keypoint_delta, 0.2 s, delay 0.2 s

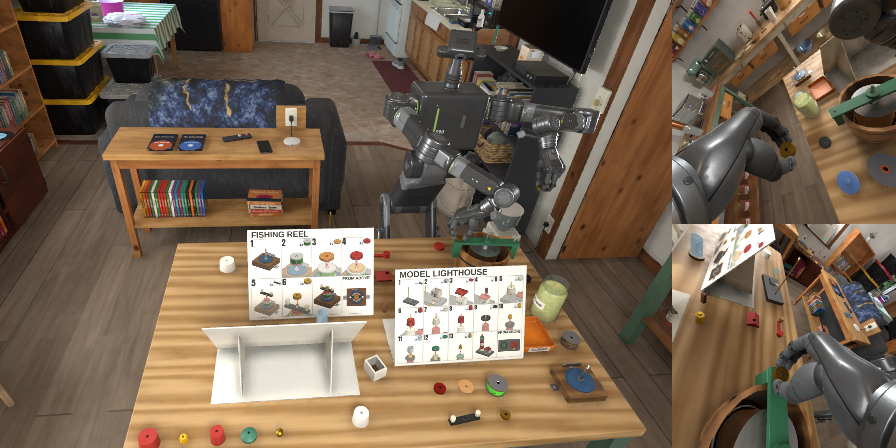R 498 952 1284, -2 100 0, -93 -2 37, 19, tips 14 30 124, 24 63 125, 6 67 125, -10 43 55, -22 42 51. L 794 808 1416, 1 100 -2, -20 2 98, 19, tips 15 -29 124, 23 -63 125, 6 -62 125, -10 -43 56, -22 -42 51. Base. Camera 1161, 3 58 81, 100 -6 0

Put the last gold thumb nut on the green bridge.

R498499501509501511494501492t500497500i500503500m500503500r500500500l500500500 L500500500502499486497500515t501486496i499508497m500505498r500500500l501500500 B500500500
